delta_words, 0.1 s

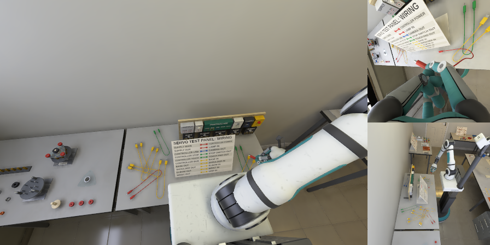R 398 745 310, -53 81 26, 33 47 -82, 14, tips 0 31 90, 5 -5 143, -1 -7 126, -6 3 143, 15 5 107. Base. Camera 1876, 0 80 60, 100 0 0

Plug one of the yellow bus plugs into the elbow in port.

R right 9 up 48 away 9 tipaway 1 cw 4 tipleft 1 open 10t500497510i483511485m490492483r515488485l504501487 B500500500
